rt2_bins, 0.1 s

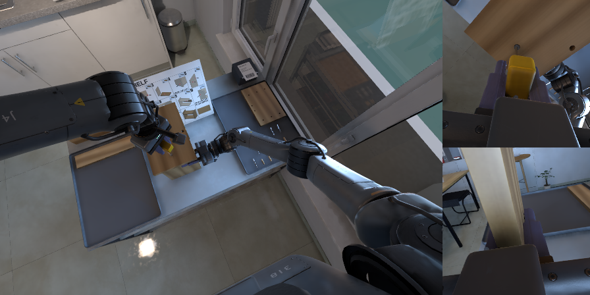R 461 44 196, 1 100 0, 100 -1 0, 20. L 462 65 411, 0 0 -100, 59 -81 0, 26. Base. Camera 209 -21 964, 30 -13 -94, -40 -92 0

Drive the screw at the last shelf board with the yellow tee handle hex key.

0 128 128 128 128 128 128 255 127 129 128 127 128 168 255 128 128 128
